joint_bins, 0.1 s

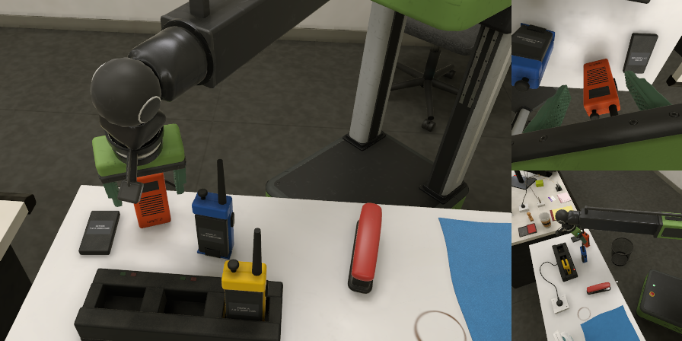R joints -16 355 -16 -103 128, 855 154 914, -15 -33 -93, 92 -40 0, 84. Torso joints 653. Camera 1072 664 1453, -47 -56 -68, -76 64 1

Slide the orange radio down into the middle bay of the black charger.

128 128 128 128 128 194 128
